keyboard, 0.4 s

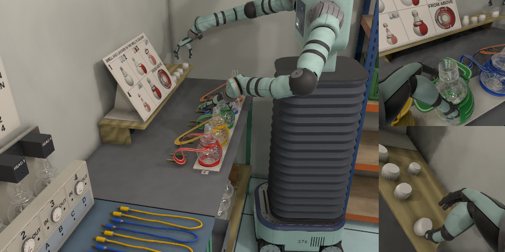R -59 626 2019, 0 100 0, -100 0 2, 56, tips 13 5 104, 20 74 105, 5 74 105. L 115 693 1470, 24 83 50, 95 -11 -28, 81, tips 10 -1 106, 23 -79 107, 4 -129 85. Base. Camera 1596, -2 47 88, 100 5 0

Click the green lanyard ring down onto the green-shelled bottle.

L> f3 s1 x4
